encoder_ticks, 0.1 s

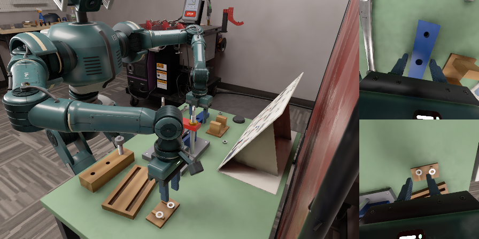R joints 85 32 -90 66 -93 86 -146, 582 -228 71, 0 0 -100, -1 -100 0, 36. L joints 98 53 -120 112 -94 67 -32, 412 244 19, 0 0 -100, 100 0 0, 56. Torso joints 352. Base. Camera 827 -572 522, -47 74 -49, 84 54 1
3013,2416,1025,2798,991,3022,387,36,3166,2655,688,3320,979,2807,1685,56,352,0,0,2048

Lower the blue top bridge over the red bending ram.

3013,2416,1025,2798,991,3022,387,36,3158,2653,686,3316,973,2801,1686,59,352,0,0,2048
